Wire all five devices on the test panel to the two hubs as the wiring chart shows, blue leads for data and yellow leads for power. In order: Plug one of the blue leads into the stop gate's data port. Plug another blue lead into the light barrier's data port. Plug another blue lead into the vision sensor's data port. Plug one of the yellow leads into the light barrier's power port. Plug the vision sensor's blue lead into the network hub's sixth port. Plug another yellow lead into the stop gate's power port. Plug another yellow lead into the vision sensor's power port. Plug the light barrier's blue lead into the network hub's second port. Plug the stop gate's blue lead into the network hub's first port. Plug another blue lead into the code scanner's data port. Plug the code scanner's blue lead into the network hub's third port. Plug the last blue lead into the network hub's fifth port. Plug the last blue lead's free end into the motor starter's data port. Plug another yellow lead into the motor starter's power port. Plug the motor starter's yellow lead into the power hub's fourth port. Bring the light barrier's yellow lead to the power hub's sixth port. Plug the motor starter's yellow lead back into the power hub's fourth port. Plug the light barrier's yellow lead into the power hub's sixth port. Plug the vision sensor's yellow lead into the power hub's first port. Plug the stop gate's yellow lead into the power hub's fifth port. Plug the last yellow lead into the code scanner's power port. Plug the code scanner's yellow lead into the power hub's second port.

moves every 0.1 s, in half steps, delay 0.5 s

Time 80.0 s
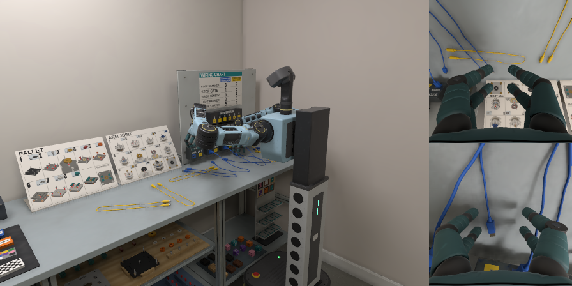C515 R543644747503600499450501413071t519456631i519543631m481543631r481457631e613568734 L467602638483597519426500433024t519520631i519480631m481480631r481520631e488568553

hold
hold
Rt500505500i500495500m500496500r500505500
hold
Rt500505500i500495500m500495500r500505500
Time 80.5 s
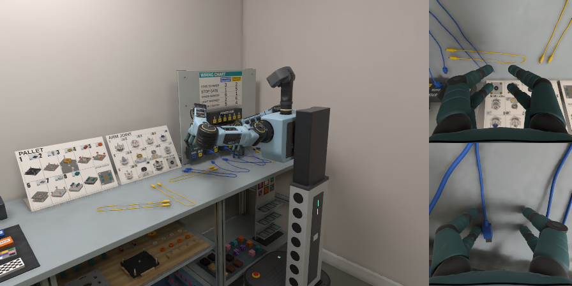C515 R542648746503600499453500412071t519456631i519544631m481544631r481456631e612571734 L467602638483597519426500433024t519520631i519480631m481480631r481520631e488568553

Rt500505500i500495500m500495500r500505500
Rt500505500i500495500m500495500r500505500
Rt500505500i500495500m500495500r500505500
Rt500505500i500495500m500495500r500505500
Rt500505500i500495500m500495500r500505500
Rt500505500i500495500m500495500r500505500
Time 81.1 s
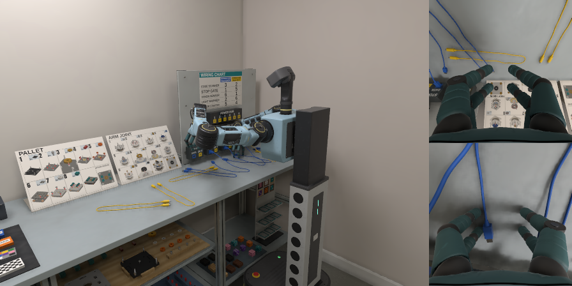C515 R542648746503600499453500412061t519461631i519539631m481540631r481461631e612571734 L467602638483597519426500433024t519520631i519480631m481480631r481520631e488568553

Rt500505500i500495500m500495500r500505500
Rt500505500i500495500m500495500r500505500
Rt500505500i500495500m500495500r500505500
Rt500505500i500495500m500494500r500505500
Rt500505500i500495500m500494500r500505500
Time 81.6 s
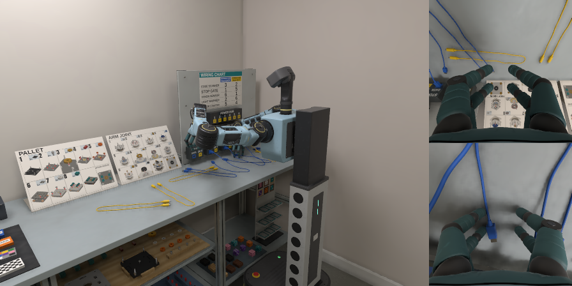C515 R542648746503600499453500412047t519469631i519532631m481533631r481467631e612571734 L467602638483597519426500433024t519520631i519480631m481480631r481520631e488568553

Rt500505500i500495500m500494500r500505500
Rt500505500i500495500m500494500r500505500
Rt500505500i500495500m500494500r500505500
Rt500505500i500495500m500494500r500505500
Rt500506500i500495500m500494500r500505500
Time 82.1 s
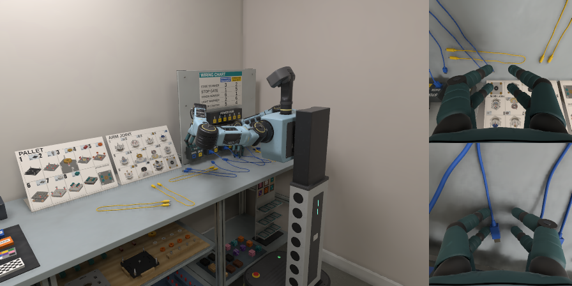C515 R542648746503600499453500412032t519477631i519525631m481526631r481474631e612571734 L467602638483597519426500433024t519520631i519480631m481480631r481520631e488568553

Rt500506500i500495500m500494500r500505500
Rt500506500i500495500m500494500r500505500
Rt500506500i500495500m500494500r500505500
Rt500506500i500495500m500499500r500501500
Rt500506499i500495500r500500499
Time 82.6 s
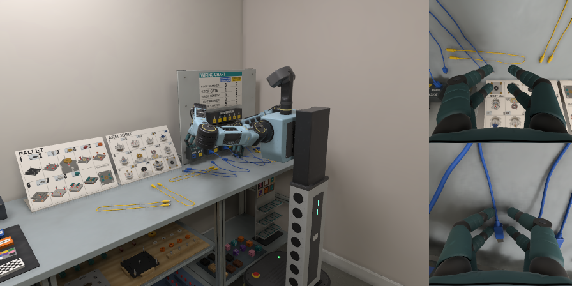C515 R542648746503600499453500412017t519484631i519518631m481517631r481481631e612571734 L467602638483597519426500433024t519520631i519480631m481480631r481520631e488568553

Rt500506499i500495500m500500499
Rt500506500i500495500
Ri500494500
Ri500493499
Ri500491499
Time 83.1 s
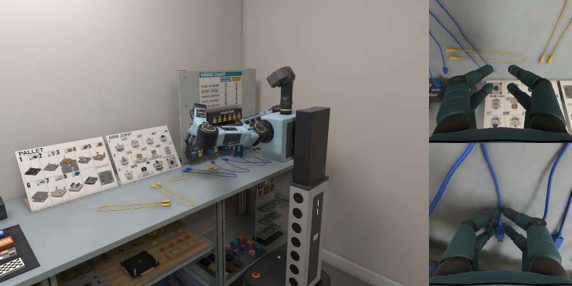C515 R542648746502600499453500411001t519493632i519511631m481514632r481484632e612571734 L467602638483597519426500433024t519520631i519480631m481480631r481520631e488568553

Rt500509495i500487494m500490496r500509497
Rt500519488i500472483m500475487r500524488
Rt500528481i500461470m500463476r500536478
Rt500529479i500459466m500462473r500538474
Rt500528480
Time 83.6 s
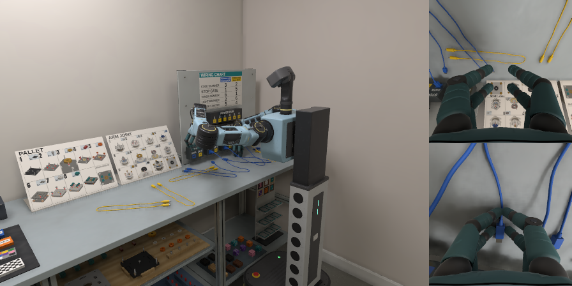C515 R542648746503600499453500412000t519496633i519509633m481514632r481484631e612571734 L467602638483597519426500433024t519520631i519480631m481480631r481520631e488568553

hold
Rr500537475
hold
hold
R504484501
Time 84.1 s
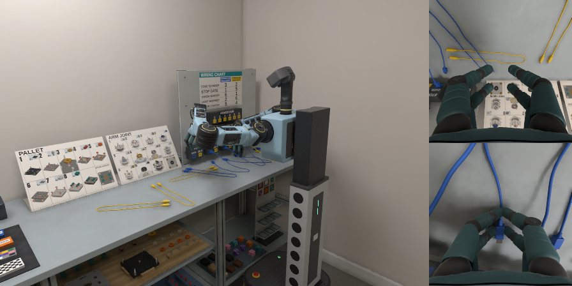C515 R542648746503600499453500412000t519498631i519508633m481512630r481486630e612571734 L467602638483597519426500433024t519520631i519480631m481480631r481520631e488568553

R505462505500500502500e508478501
R515434516503500506500e527466506
R531414528506502509500e548458511
R558406547508504515500e589458514
R587410563512508522500e626460512
R610412541517516528500e661470505
R619412497519524529500e679482490
R597404474511532519500e631478481
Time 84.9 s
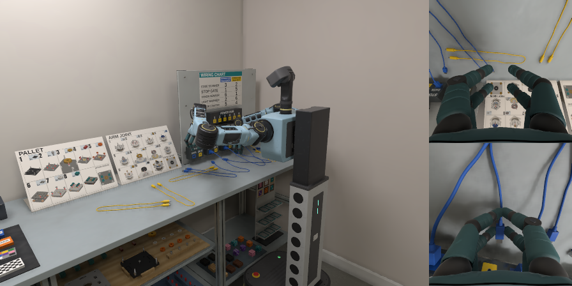C515 R543641748501600500453501412000t519499631i519508632m481512630r481486630e613568734 L467602638483597519426500433024t519520631i519480631m481480631r481520631e488567553

R558394481498538500500
R514398510485536484500
R481414535478532475500
R467450546480522477500
R466484542485514484500
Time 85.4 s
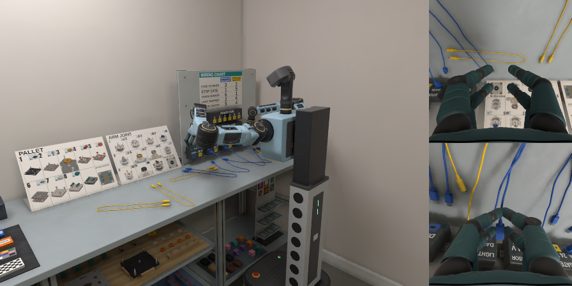C515 R562623755484598512445501417000t519499631i519508633m481512630r481486630e641560736 L467602639483597519426500433024t519520631i519480631m481480631r481520631e488567553

R478506528493508491500
hold
hold
hold
hold
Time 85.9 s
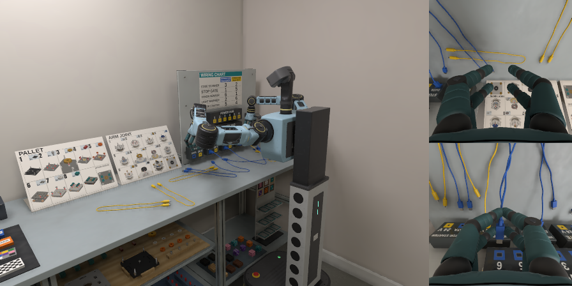C515 R563606758496600504428500431000t519499631i519508633m481512630r481486630e639554734 L467602639483597519426500433024t519520631i519480631m481480631r481520631e488567553

hold
R493498507495496497500
R484496517493492493500
R476496526491492491500
R470496529493492493500
R474498524
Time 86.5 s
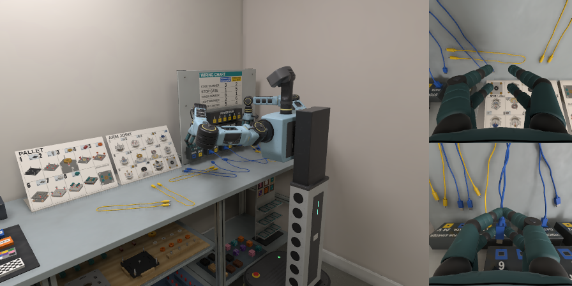C515 R561607761499600502426501433000t519499631i519508633m481512630r481486630e632554734 L467602638483597519426500433024t519520631i519480631m481480631r481520631e488567553

R482498517
R491498509
R499498504500500500500
hold
R502500500
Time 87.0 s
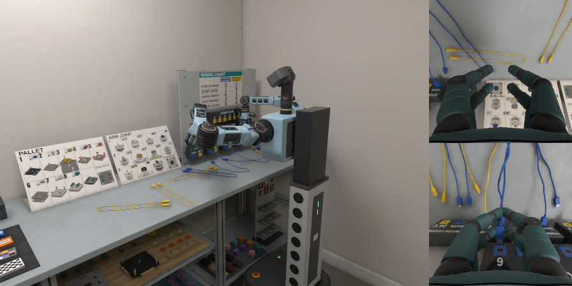C515 R557606765503600497429500430000t519499631i519508633m481512630r481486630e624555734 L467602638483597519426500433024t519520631i519480631m481480631r481520631e488567553

hold
hold
hold
hold
hold
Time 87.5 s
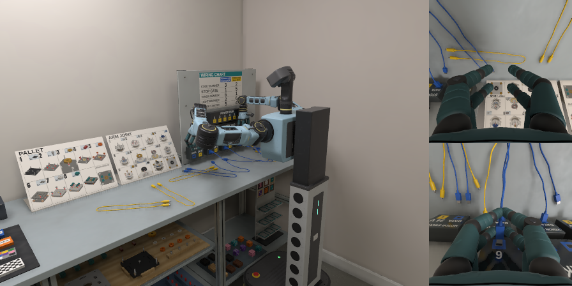C515 R554606767504600496430501429000t519499631i519508633m481512630r481486630e618556733 L467602638483597519426500433024t519520631i519480631m481480631r481520631e488567553

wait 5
R500500502
R499500506
R497500509502500502500
R495498509505500505500
R495498507507500507500
R495496509510500511500
R495498509510500511500
R494498511510500511500e512490500
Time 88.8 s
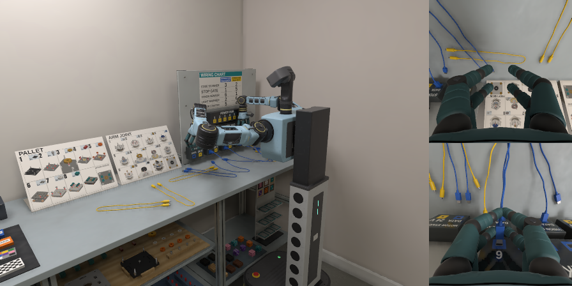C515 R554606768504600496430501429000t519499631i519508633m481512630r481486630e618556733 L467602638483597519426500433024t519520631i519480631m481480631r481520631e488567553

R494500511e500494500
R492498511
R490498514
R488498514
hold
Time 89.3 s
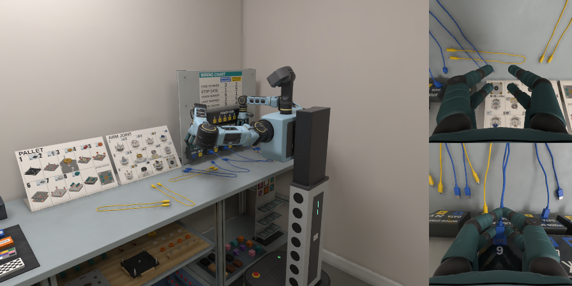C515 R553606769500600501430501429000t519499631i519508633m481512630r481486630e619556733 L467602638483597519426500433024t519520631i519480631m481480631r481520631e488567553

hold
hold
hold
Lt500502501i500498501m500498501r500502501
Lt500513503i500487503m500487503r500513503
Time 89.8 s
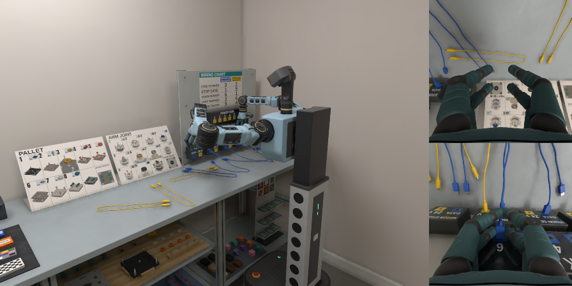C515 R552606771498600503430501429000t519499631i519508633m481512631r481486630e619555733 L467602638483597519426500433024t519520631i519480631m481480631r481520631e488567553

Lt500527503i500470503m500471503r500530503
Lt500537500i500461500m500462500r500539500
Lt500533497i500466497m500466497r500534497
hold
hold
Li500496499
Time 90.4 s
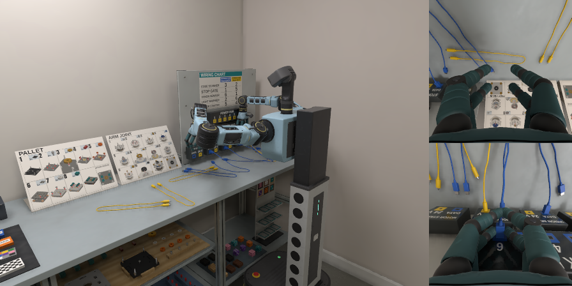C515 R552606771497600503430501429000t519499631i519508633m481512630r481486630e618556733 L467602638482597519426500433039t519528633i519473633m481473633r481527633e488567553

hold
R498502502500500500500
hold
hold
hold
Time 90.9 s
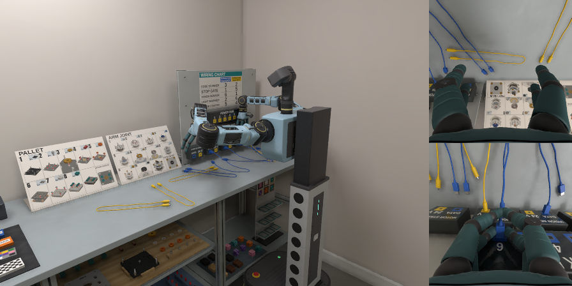C515 R552606771497600503430501429000t519499631i519508633m481512630r481486630e618556733 L467602638482597519426500433112t519566631i519435631m481435631r481565631e488567553

R500500500500500500500
hold
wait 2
R502500500
hold
hold
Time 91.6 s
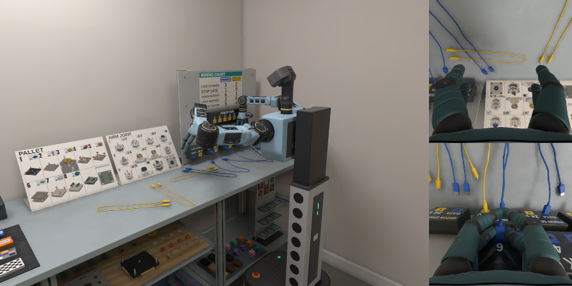C515 R552606771498600503430501429000t519499631i519508633m481512630r481486630e618556733 L467602638483597519426500433112t519566631i519434631m481434631r481566631e488567553

hold
R497498505502500502500t500527481i500459467 L502484500t500495500i500505500m500505500r500496500
R495498509503500504500t500519487i500468476m500470481r500530482 L502472500t500488500i500512500m500512500r500488500
R493498509t500499496i500490491m500489494r500512494 L502474500t500489500i500512500m500512500
R495494507t500484500i500509498m500506500r500496500 L500484502t500489500i500511500m500511500r500489500
R501482496502498502500t500481501i500513500m500508501r500493501 Lt500489500i500511500m500511500r500490500
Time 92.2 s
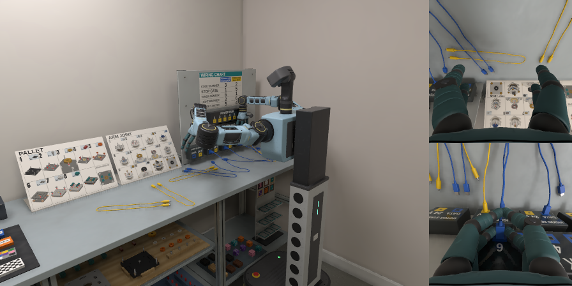C515 R552606770498600503430501429000t519499631i519508633m481512630r481486630e619555733 L467602638483597519426500433112t519566631i519434631m481434631r481566631e488567553

R509464478502496502500i500514501m500509500r500493501 Lt500489497i500511497m500511496r500489498
R516442449505494505500t500493501i500508501m500505501 L504498497t500489490i500511492m500511491r500490493
R518426422507488509500t500499500i500503500m500502500r500498500 Lt500485483i500514485m500515484r500488486
R508418395512480514500r500501500e564460494 Lt500486484i500516484m500515484r500484483
R494418375515472518500m500499500r500501500e559460489 Lt500489488i500513486m500512487r500487485
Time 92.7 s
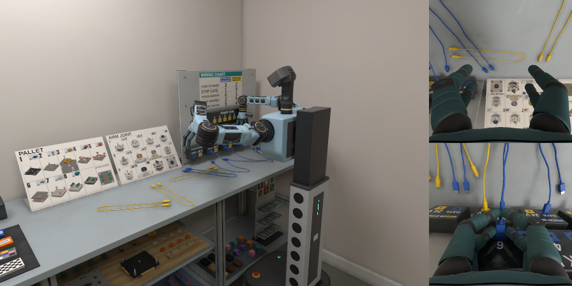C515 R551606771497600504430500429004t519490630i519510630m481515630r481484630e618556733 L467598638483597519426500433088t519552631i519447631m481448631r481553632e488566554

R484420361516468522500e551466488 Lt500491493i500509490m500509491r500490489
R479422354514466524500e540468486 Lt500492496i500508494m500508495r500491494
R477422352514464526500 Lt500497499i500504498m500503498r500492497
R475422352513462528500 Lt500497500i500503499m500503499r500497499
R473424352511462529500 Lt500499500r500499499
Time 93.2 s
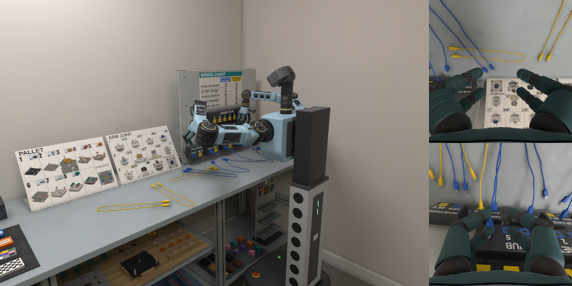C515 R552593758490599510436501423025t519479631i519520631m481521631r481479631e628550733 L467598638483597519426500433045t519529614i519469617m481469616r481532617e488566554

R473426354509464529500e501468484 Lt500497499i500504498m500505498r500497498
R474432362507466529500e495468483 Lt500499500i500501500m500501500r500499500
R478436374506468527500e493470483 Lt500498499i500503499m500503499r500496499
R481444392504472524500e490476485 Lt500501501i500501501m500500501r500500501
R485450407503476520500e488480486 Lt500501500
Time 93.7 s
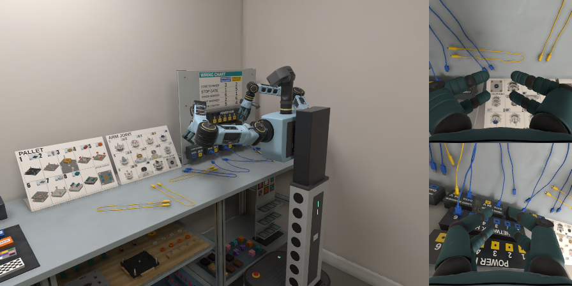C515 R547577729469594516456502410025t519480631i519520631m481520631r481480631e637543730 L467598638483597519426500433028t519521609i519477609m481477609r481522609e488566554

R488460427501480516500e488484488
R491470443500484512500
R494482464499490508500
hold
hold
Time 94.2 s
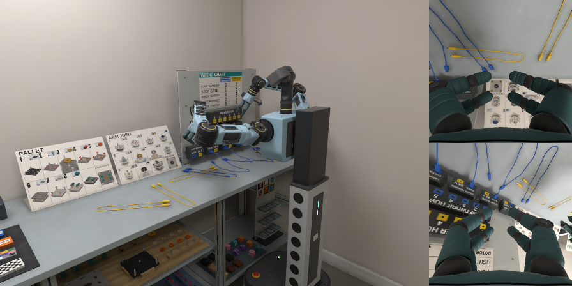C515 R541564703449585513477501403025t519480631i519520631m481520631r481480631e636536726 L467598638483597519426500433023t519520609i519480609m481480609r481519609e488566554

hold
hold
hold
B500499500
B500490500
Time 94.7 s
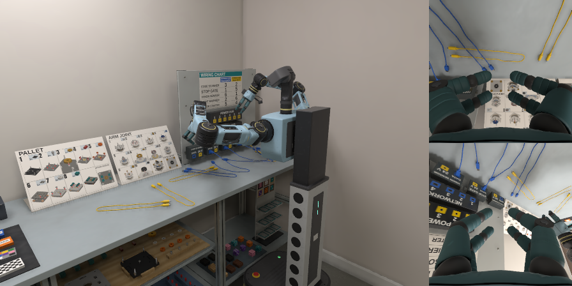C515 R539559694442581509486500401025t519480631i519520631m481520631r481480631e634534724 L467598638483597519426500433024t519520609i519480609m481479609r481520609e488566554

B501475501
B501462502
B501458501
B500465500
B500480500
R487498482502500500500
hold
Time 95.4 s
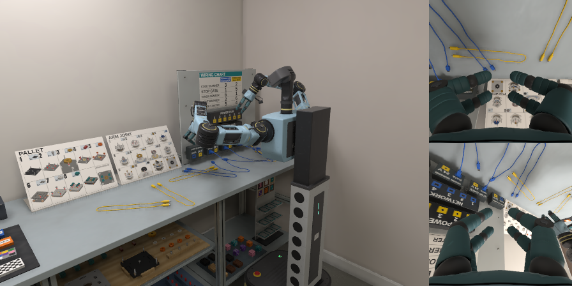C515 R541559695443582509486501401025t519480631i519520631m481520631r481480631e638534728 L469599640483597520426501433024t519520609i519480609m481479609r481520609e491566557

hold
hold
hold
hold
hold
